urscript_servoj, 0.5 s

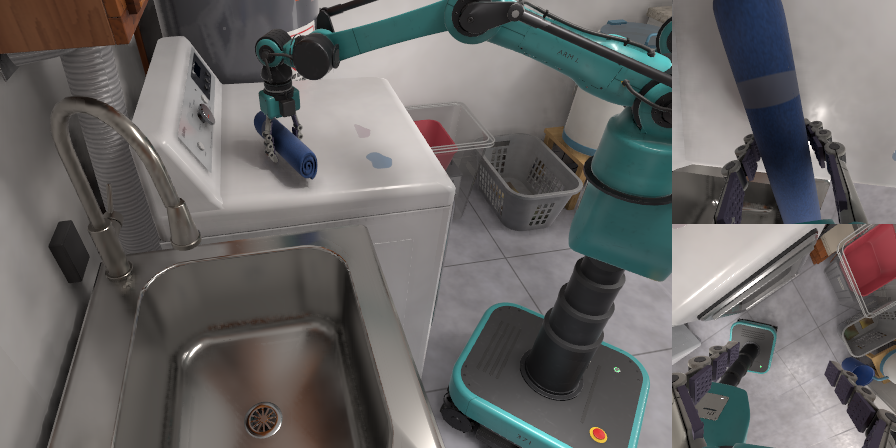R joints 9 11 121 0 90 -9, 479 -250 1198, 0 0 -100, 0 -100 0, 116. L joints 14 72 111 0 89 -36, 757 352 1012, 1 0 -100, -38 -93 0, 54. Torso joints 330. Camera 63 1105 1631, 45 -62 -65, -82 -57 -2
servoj([0.1616, 0.1988, 2.1089, -0.0011, 1.5690, -0.1622]) # right
rq_move(0) # right
servoj([0.2360, 1.2570, 1.9308, 0.0010, 1.5617, -0.6246]) # left
rq_move(135) # left
set_torso([0.330])

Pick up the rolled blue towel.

servoj([0.1871, 1.0447, 2.1060, 0.0037, 1.5665, -0.7311]) # left
rq_move(153) # left
